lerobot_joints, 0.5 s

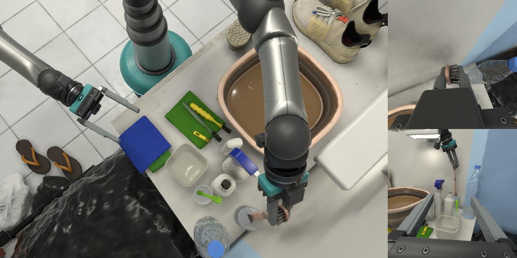R joints 59 46 -87 102 -133 -18 17, 466 42 250, 44 90 5, 90 -44 0, 78. L joints 93 36 -71 37 65 -70 28, 659 402 329, 56 17 -81, 44 -89 12, 21. Torso joints 207. Camera 629 222 963, -22 -1 -98, -7 100 0
{"right_j1.pos": 59.0, "right_j2.pos": 46.3, "right_j3.pos": -87.0, "right_j4.pos": 102.4, "right_j5.pos": -133.2, "right_j6.pos": -17.9, "right_j7.pos": 17.0, "right_grip.pos": 97, "left_j1.pos": 93.4, "left_j2.pos": 36.4, "left_j3.pos": -71.1, "left_j4.pos": 36.9, "left_j5.pos": 64.6, "left_j6.pos": -70.1, "left_j7.pos": 28.1, "left_grip.pos": 26, "t1.pos": 206.8}

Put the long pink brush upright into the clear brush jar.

{"right_j1.pos": 59.0, "right_j2.pos": 46.3, "right_j3.pos": -87.0, "right_j4.pos": 102.4, "right_j5.pos": -133.2, "right_j6.pos": -17.9, "right_j7.pos": 17.1, "right_grip.pos": 97, "left_j1.pos": 89.6, "left_j2.pos": 39.4, "left_j3.pos": -76.3, "left_j4.pos": 41.8, "left_j5.pos": 67.7, "left_j6.pos": -64.6, "left_j7.pos": 32.0, "left_grip.pos": 20, "t1.pos": 206.4}
